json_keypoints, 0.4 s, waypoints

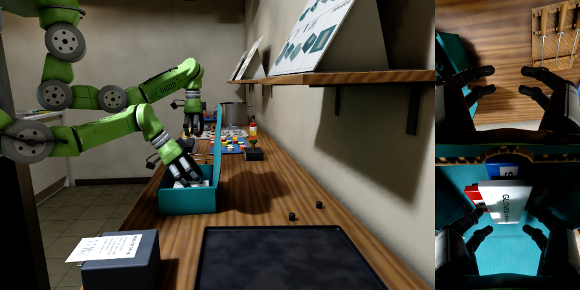R 480 89 64, 60 3 -80, -4 100 0, 77, tips 18 -49 147, 18 44 146, -18 37 146, -18 -36 146. L 466 351 155, 0 0 -100, 16 99 0, 39, tips 19 28 130, 18 -28 131, -18 -28 131, -18 27 131. Base. Camera 554 -778 361, 0 98 -21, 100 -1 -3
{"right": {"points": [408.2, 85.1, 160.2, 482.2, 40.0, 63.9, 477.9, 137.3, 64.3], "thumb": [18.4, -49.4, 146.6], "index": [18.4, 44.0, 146.4], "middle": [-18.4, 36.6, 146.0], "ring": [-18.4, -36.4, 146.0]}, "left": {"points": [466.3, 351.1, 275.3, 471.3, 380.8, 155.4, 461.6, 322.2, 155.2], "thumb": [18.5, 27.8, 130.5], "index": [18.4, -27.6, 130.9], "middle": [-18.4, -27.9, 130.6], "ring": [-18.4, 27.4, 130.6]}, "base": [0.0, 0.0, 0.000]}

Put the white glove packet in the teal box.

{"right": {"points": [408.1, 85.4, 159.1, 482.0, 41.9, 63.0, 477.8, 135.4, 63.1], "thumb": [18.4, -43.2, 146.5], "index": [18.4, 44.3, 146.3], "middle": [-18.4, 40.4, 146.7], "ring": [-18.4, -40.1, 146.7]}, "left": {"points": [466.3, 351.4, 275.3, 471.2, 381.1, 155.4, 461.5, 322.3, 155.3], "thumb": [18.5, 28.0, 130.5], "index": [18.4, -27.7, 130.9], "middle": [-18.4, -27.6, 130.6], "ring": [-18.4, 27.5, 130.5]}, "base": [0.1, -0.1, 0.000]}
